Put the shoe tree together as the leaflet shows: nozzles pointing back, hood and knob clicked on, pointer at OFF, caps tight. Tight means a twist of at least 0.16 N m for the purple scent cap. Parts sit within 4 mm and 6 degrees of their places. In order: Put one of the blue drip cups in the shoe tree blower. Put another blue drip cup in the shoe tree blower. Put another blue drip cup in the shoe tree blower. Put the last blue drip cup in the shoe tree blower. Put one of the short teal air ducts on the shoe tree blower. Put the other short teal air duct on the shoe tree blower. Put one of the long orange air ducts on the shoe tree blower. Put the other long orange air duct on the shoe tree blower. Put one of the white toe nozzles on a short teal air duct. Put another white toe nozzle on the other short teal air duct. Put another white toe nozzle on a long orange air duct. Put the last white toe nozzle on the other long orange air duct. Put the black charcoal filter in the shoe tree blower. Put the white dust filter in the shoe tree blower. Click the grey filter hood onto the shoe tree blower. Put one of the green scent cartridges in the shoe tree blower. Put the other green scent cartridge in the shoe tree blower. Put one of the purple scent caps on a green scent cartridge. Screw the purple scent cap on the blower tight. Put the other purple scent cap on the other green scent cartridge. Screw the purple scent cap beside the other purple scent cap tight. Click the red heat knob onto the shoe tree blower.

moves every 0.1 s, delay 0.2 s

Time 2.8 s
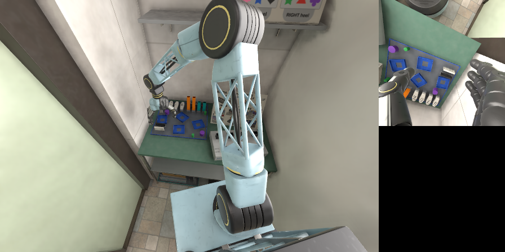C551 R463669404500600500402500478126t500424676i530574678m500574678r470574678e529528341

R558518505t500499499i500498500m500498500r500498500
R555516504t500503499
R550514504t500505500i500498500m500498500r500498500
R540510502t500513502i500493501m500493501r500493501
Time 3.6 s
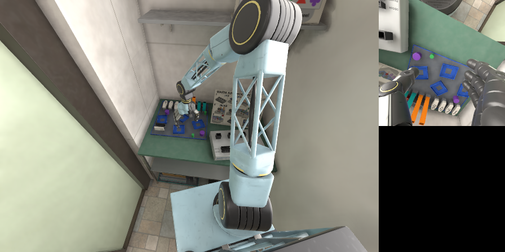C551 R499680407500600500402500478116t500430677i530569679m500569679r470569679e545527342

hold
hold
B500500505
B500500518
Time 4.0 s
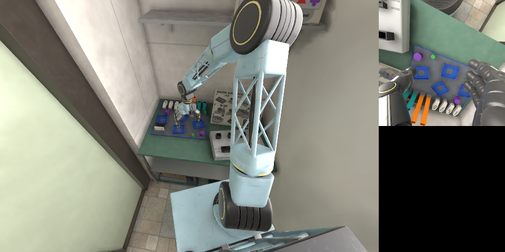C551 R499680407500600500402500478120t500427676i530570678m500570678r470570678e545527342

B500500536
R498500499 B500500552
R498500499 B500500561
B500500564
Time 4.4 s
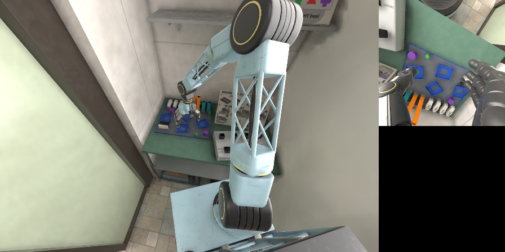C551 R499680407500600500402500478120t500427676i530570678m500570678r470570678e545527342

B500500561
B500500552
B500500536
B501500518
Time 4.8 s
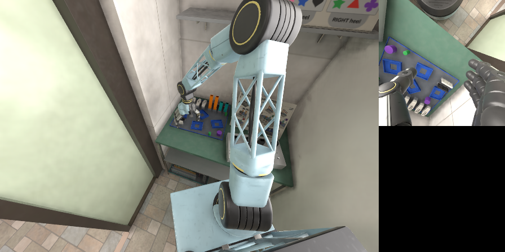C551 R499680407500600500402500478120t500427676i530570678m500570678r470570678e545527342

R502500500 B508500505
R502500501 B523500500
B539500499
B549500499
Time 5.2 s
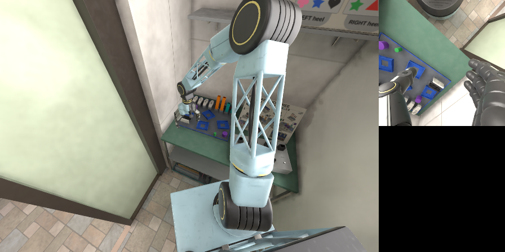C551 R499680407500600500402500478120t500427676i530570678m500570678r470570678e544527341

R500501501 B550500499
B542500500
B527500500
B511500497
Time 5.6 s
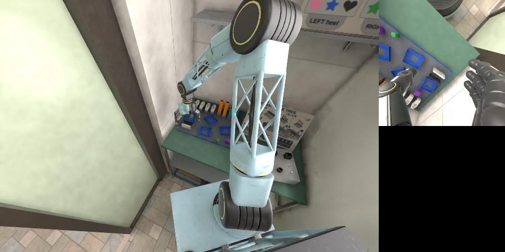C551 R499680407500600500402500478120t500427676i530570678m500570678r470570678e545527339

B502500486
B500500470
R502500501 B500500454
B500500442
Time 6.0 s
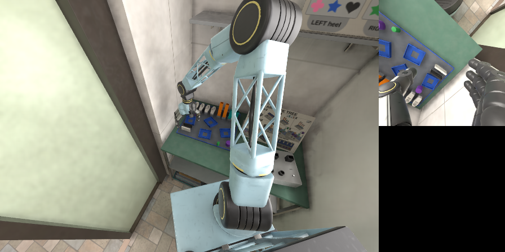C551 R499680407500600500402500478120t500427676i530570678m500570678r470570678e545527342

R502499500 B500500434
B500500431
B499500434
B499500443
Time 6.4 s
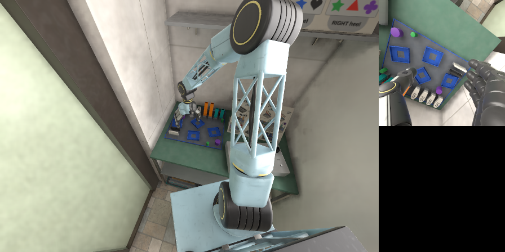C551 R499680407500600500402500478120t500427676i530570678m500570678r470570678e543527342

B500500456
B500500472
R499501500
R498500499
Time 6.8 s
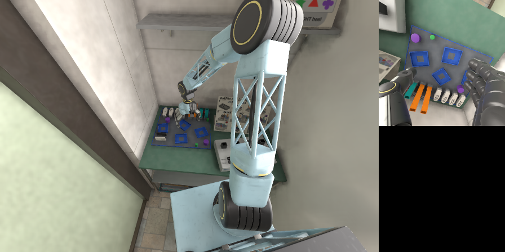C551 R499680407500600500402500478120t500427676i530570678m500570678r470570678e545527341

hold
R499500500
hold
hold
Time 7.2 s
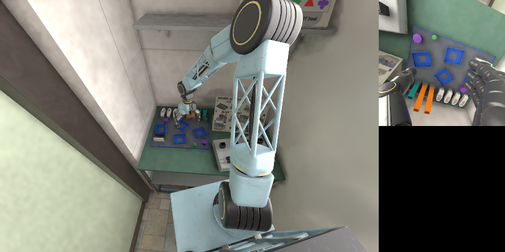C551 R499680407500600500402500478120t500427676i530570678m500570678r470570678e545527341

hold
hold
hold
R497491502500503500500t500504500i500498500m500498500r500498500
R492484505500507500500t500507500i500496500m500496500r500496500
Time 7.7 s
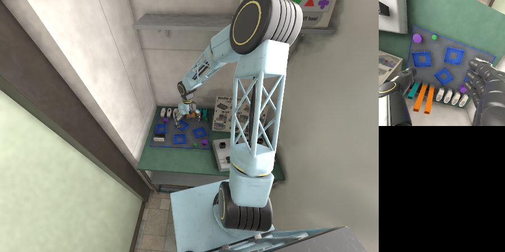C551 R499680407500600500402500478120t500427676i530570678m500570678r470570678e545527342

R483490509500516500500i500496500m500496500r500496500
R476505512500525500500t500503500i500495500m500495500r500495500
R475515513500532500500i500495500m500495500r500495500
R477516511500535500500t500501500
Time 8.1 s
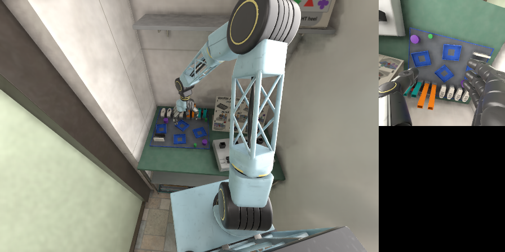C551 R493677410500600500400500499110t500433676i530566678m500566678r470566678e540527342

R479514509501535500500t500502500
R479515509501535500500t500501500
R478516510501535501500t500505500i500496500m500496500r500496500
R479517510500535501500t500502500i500499500m500499500r500499500
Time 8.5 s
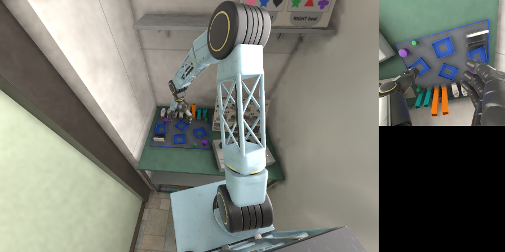C551 R484683414500600500411500546106t500434676i530563678m500563678r470563678e528532346

R479517510500535500500i500501500m500501500r500501500
R479517511501535500500
R479516510501535500500i500501500m500501500r500501500
R480514511501536500500
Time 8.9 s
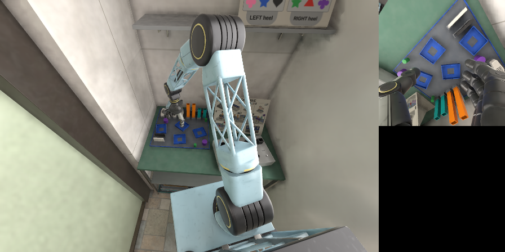C551 R475691418500600500445500583103t500435676i530562678m500562678r470562678e516537350

R479514511501536500500
R478515512501535500500
R479516511501535500500
R482517510501535500500
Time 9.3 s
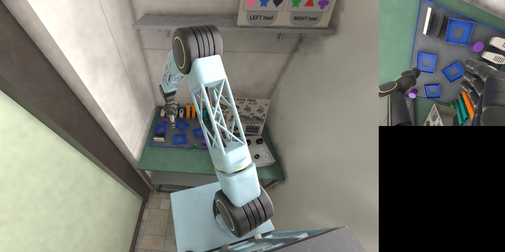C551 R467696423500600500492500600104t500435676i530562678m500562678r470562678e504544351

R481516509501535500500
R480514509501535500500
R479515509501535500500
R480516510501535500500
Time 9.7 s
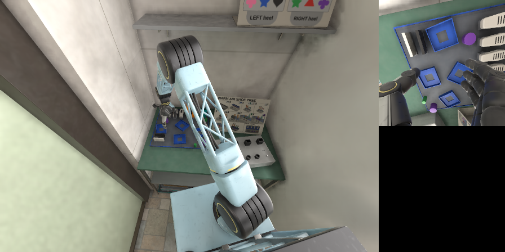C551 R459703427501600500541499591104t500435676i530562678m500562678r470562678e492552352

R480517510501535500500
R480517511501535500500
R479517511501535500500
R478518511501535500500
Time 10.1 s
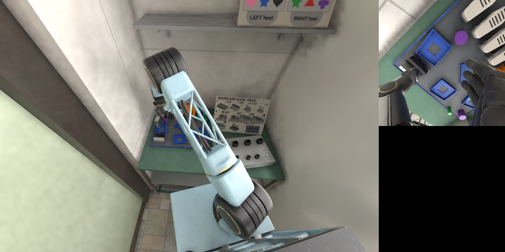C551 R451710431501600500580499560104t500435676i530562678m500562678r470562678e480561352

R478523510501533500500
R480529509501528500500
R487531506500518500500
R494527503500508500500
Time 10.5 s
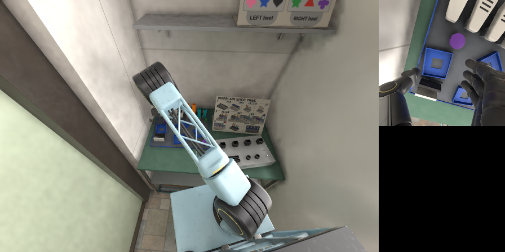C551 R442719436502600500598498518104t500435676i530562678m500562678r470562678e469574352

R500515501501502501500
R501505500
hold
hold
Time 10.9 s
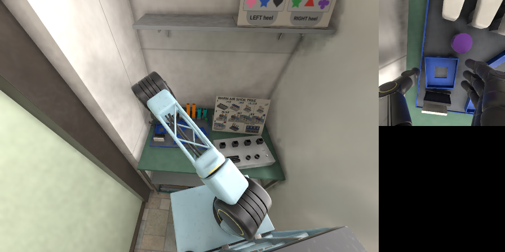C551 R441726436501600500599499511104t500435676i530562678m500562678r470562678e467580354

hold
R500501500
R500502498
R499504497
R498504496
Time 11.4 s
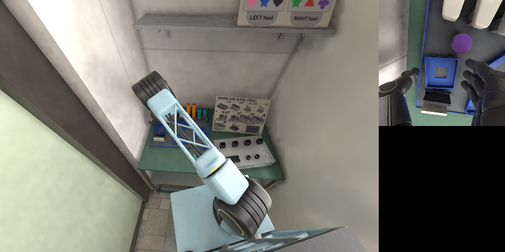C551 R441726436501600500599499511104t500435676i530562678m500562678r470562678e467580354

R498504497
R499505498
R500506499
R500506500
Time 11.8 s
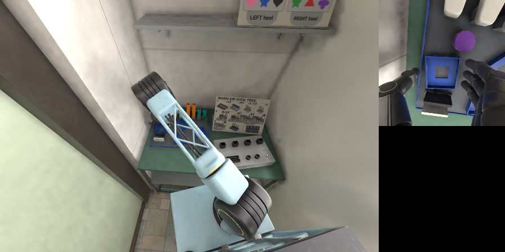C551 R440728435501600500599499511104t500435676i530562678m500562678r470562678e467581354

R500506500
R500506500
hold
hold
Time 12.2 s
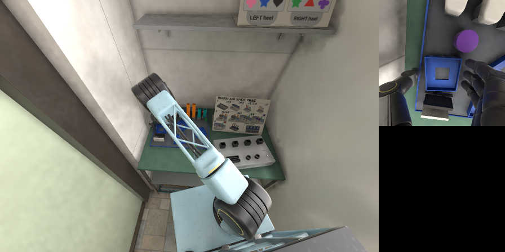C551 R440731435501600500599499511104t500435676i530562678m500562678r470562678e466583355

R500500500
hold
hold
Rt500503500i500498500m500497500r500497500
Rt500507500i500494500m500494500r500494500
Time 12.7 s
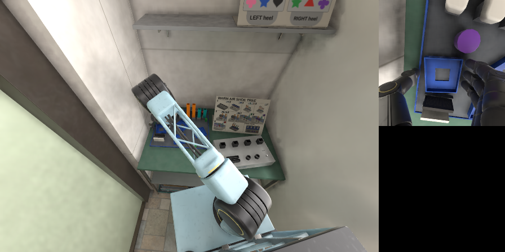C551 R440731435501600500599499511103t500435676i530562678m500562678r470562678e466583355

Rt500510500i500491500m500491500r500491500
Rt500506500i500497500m500497500r500497500
Ri500499500m500499500r500499500
Rt500511500i500495500m500495500r500495500
R500500500500500499500t500520498i500489499m500489499r500489499
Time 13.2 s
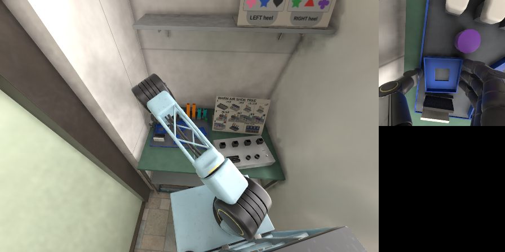C551 R440731435501600500599499511090t500442676i530556678m500556678r470556678e466583355

Rt500524497i500487499m500487499r500487499
Ri500488499m500487499r500487499
Rt500519498m500488500r500489500
Rt500516499i500491500m500490500r500490500
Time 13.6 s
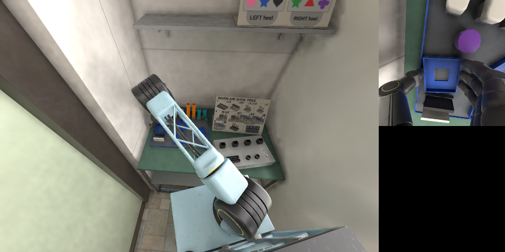C551 R440731435502600500599498511083t500446676i530552678m500552678r470552678e466583355

Rt500514499i500492500m500492500r500492500
Rt500513499i500493500
Rt500513499m500493500r500493500
hold
R501499500t500512499i500494500
R502491500
R504480500
R512464498
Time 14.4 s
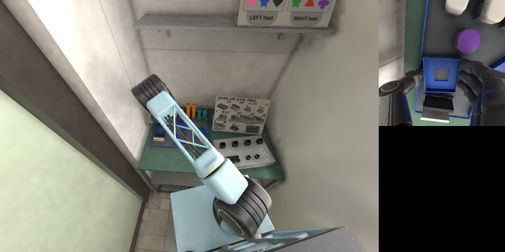C551 R440730435502600500599498511083t500445676i530552678m500552678r470552678e466582354

R523455495
R541460491
R556474489
R566487488
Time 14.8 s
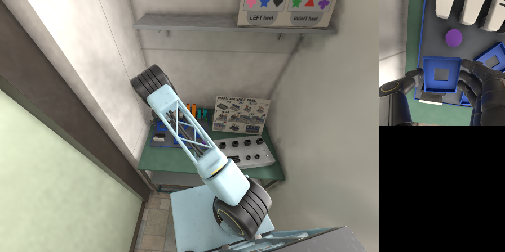C551 R449715433502600501599498511083t500445676i530552678m500552678r470552678e472568350

R568491488
R569492486
R570492484
R570493483
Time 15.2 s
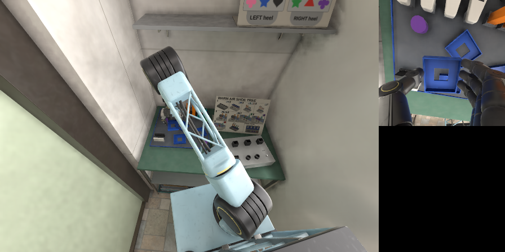C551 R476711428501600501599499511083t500445676i530552678m500552678r470552678e485555351

R569493484
R568493486
R568494487
R567496486
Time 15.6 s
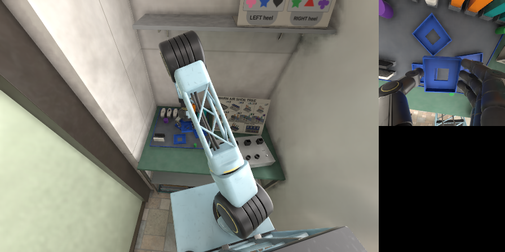C551 R503708421501600501599499511083t500445676i530552678m500552678r470552678e501546352

R566497484499499500500
R566495484
R567492484
R568491485500500499500
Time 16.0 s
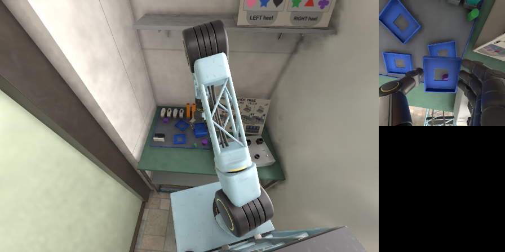C551 R530706415501600500599499512083t500445676i530552678m500552678r470552678e517540353

R568491485
R568492486
R568493486
R568493486
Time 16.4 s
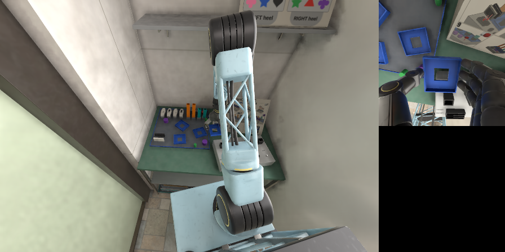C551 R558703409502600501599498513083t500445676i530552678m500552678r470552678e534535352

R568493485e544495495
R569492484
R569493483
R569494483
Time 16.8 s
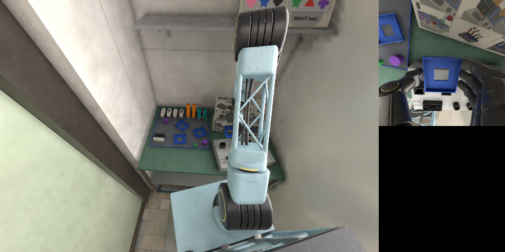C551 R585700403502600500599498513083t500445676i530552678m500552678r470552678e552533350

R569495484
R569494484
R567495483
R560502484
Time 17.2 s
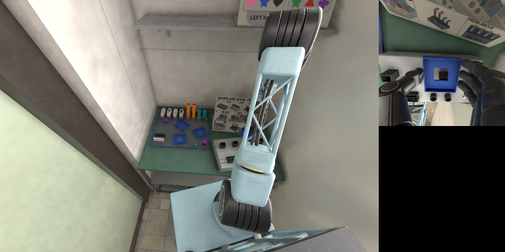C551 R610698397502600500599498513083t500445676i530552678m500552678r470552678e564533347

R551511487
R533520492
R515523496
R503517499
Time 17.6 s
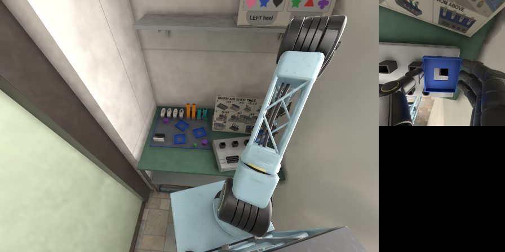C551 R634701391501600500599499513083t500445676i530552678m500552678r470552678e581538347

hold
hold
hold
hold
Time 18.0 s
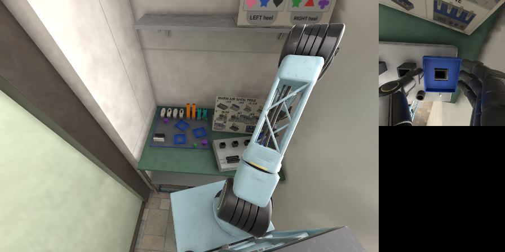C551 R635706391502600500599498513083t500445676i530552678m500552678r470552678e584541349

hold
R499499500
R499498501
R498498501
R497499499
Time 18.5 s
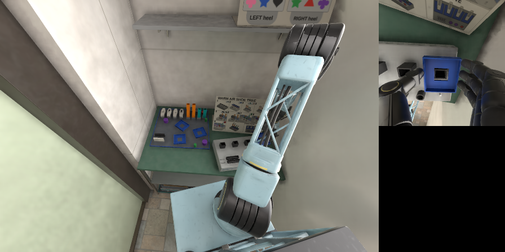C551 R634705391502600500599498512083t500445676i530552678m500552678r470552678e583540349

R496502499
R498504499
R499506500
R500506500
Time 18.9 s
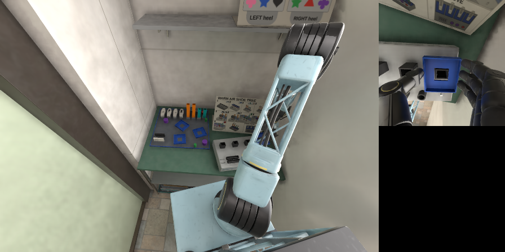C551 R633706391502600500599498512083t500445676i530552678m500552678r470552678e583540349

R500500500
R500499500
hold
hold
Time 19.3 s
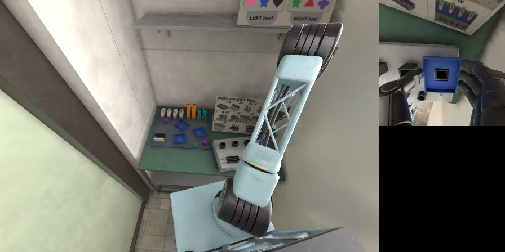C551 R633706391502600500599498512083t500445676i530552678m500552678r470552678e583540349

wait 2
R500499500
R500498500
R500497499
R501498497
R502500497
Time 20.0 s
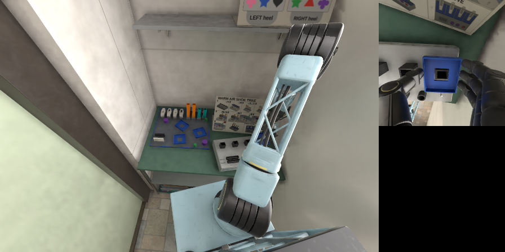C551 R633706391502600500599498512083t500445676i530552678m500552678r470552678e583540349

R501503498
R500505500
R500506500
R500500500
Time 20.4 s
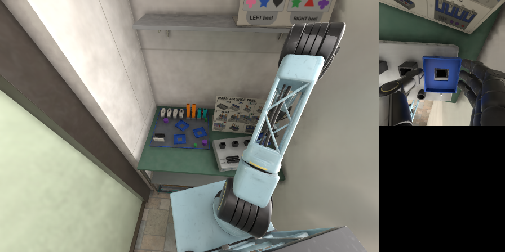C551 R634706390502600500599498513083t500445676i530552678m500552678r470552678e583541349

hold
R500500500
hold
hold
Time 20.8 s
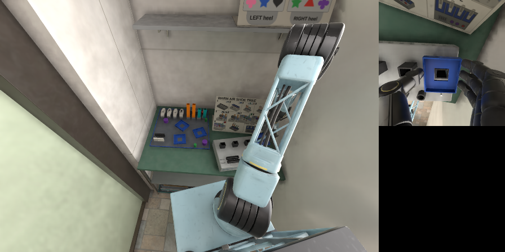C551 R634706390502600500599498512083t500445676i530552678m500552678r470552678e583541349

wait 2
R500498500
R500497499
R500497499
R500499500
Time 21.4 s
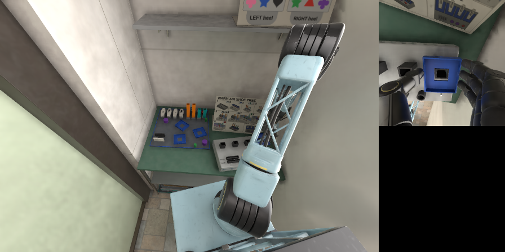C551 R634706390502600500599498512083t500445676i530552678m500552678r470552678e583540348

R500502501
R500505501
R500506500
R500506499
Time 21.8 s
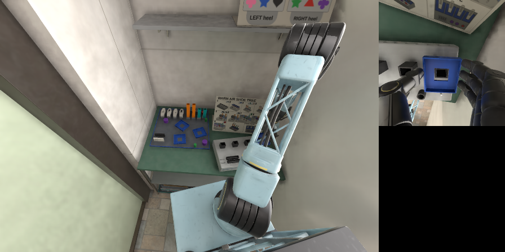C551 R634706390502600500599498512083t500445676i530552678m500552678r470552678e584541349

R499506499
R499506500
R499506500
R500507500
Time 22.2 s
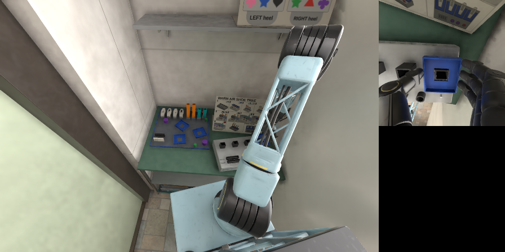C551 R634708390502600500599498513083t500445676i530552678m500552678r470552678e584542350

R500507499
R499507500
R499506500
R499506500
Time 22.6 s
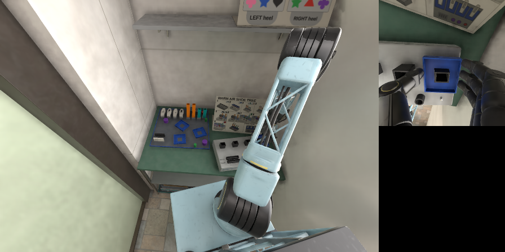C551 R634711390502600500599498513083t500445676i530552678m500552678r470552678e586544351

R499506500
R499506500
R499506500
R499507499
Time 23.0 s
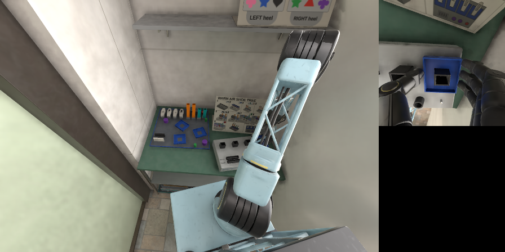C551 R634714390502600500599498513083t500445676i530552678m500552678r470552678e587545352

R499507499
R499507499
R500499500
hold
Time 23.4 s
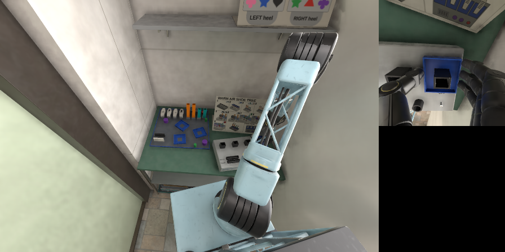C551 R634716390502600500599498513083t500446676i530552678m500552678r470552678e588547353

hold
hold
hold
hold
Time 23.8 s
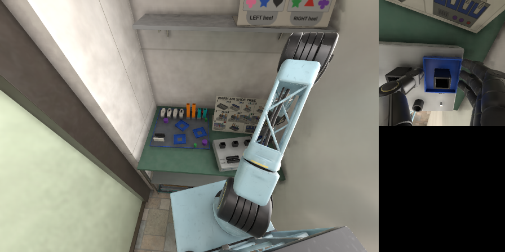C551 R634716390502600500599498513083t500446676i530552678m500552678r470552678e588547353

Rt500508500i500495500m500495499r500495499
R499499499t500502500i500499500m500499500r500499500
Rt500499500i500501500m500501500r500501500
hold
Rt500499500i500501500m500501500r500501500
R500499500t500499500i500501500
